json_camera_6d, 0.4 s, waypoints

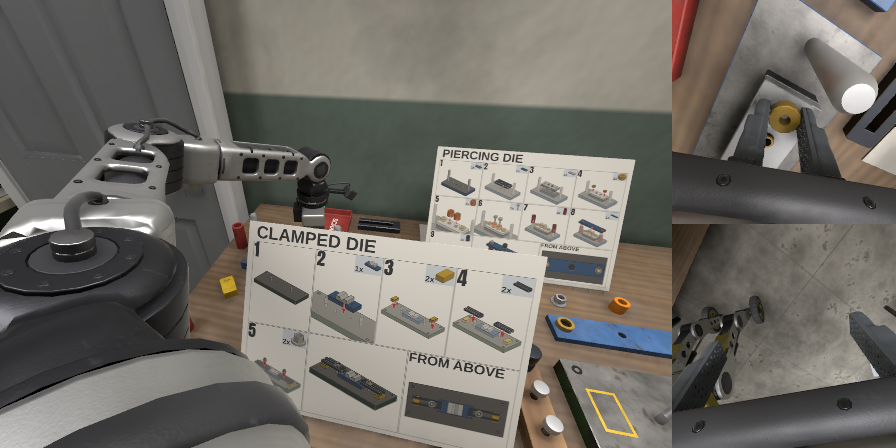R 494 293 -143, 0 81 58, 62 46 -64, 110. L -50 49 711, -1 81 58, 5 58 -81, 25. Base. Head 52 36. Camera 524, 0 -81 -58
{"right": {"position": [0.494, 0.293, -0.143], "rotation": [0.786, -0.360, 0.503, 0.618, 0.457, -0.639], "gripper": 0.110}, "left": {"position": [-0.050, 0.049, 0.711], "rotation": [0.999, -0.023, 0.043, 0.048, 0.580, -0.813], "gripper": 0.025}, "base": [0.000, 0.000, 0.000], "head": [0.904, 0.621]}

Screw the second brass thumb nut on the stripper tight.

{"right": {"position": [0.494, 0.292, -0.142], "rotation": [0.786, -0.359, 0.503, 0.618, 0.457, -0.639], "gripper": 0.110}, "left": {"position": [-0.047, 0.049, 0.712], "rotation": [0.674, 0.430, -0.601, -0.739, 0.392, -0.548], "gripper": 0.000}, "base": [0.000, 0.000, 0.000], "head": [0.888, 0.618]}
